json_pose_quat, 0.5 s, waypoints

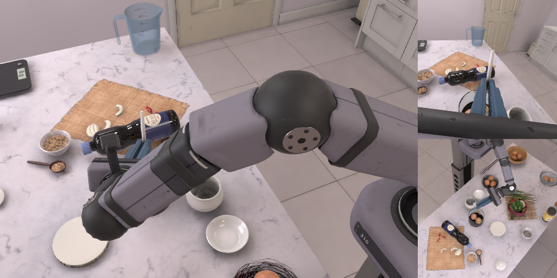R 427 -393 202, -39 -81 -45, -90 43 0, 6. Camera 520 163 809, -27 -63 -73, -92 40 0
{"arm": {"position": [0.427, -0.393, 0.202], "rotation": [0.446, 0.453, -0.719, 0.280], "gripper": 0.006}}

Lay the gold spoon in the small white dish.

{"arm": {"position": [0.445, -0.352, 0.196], "rotation": [0.574, 0.402, -0.602, 0.382], "gripper": 0.000}}
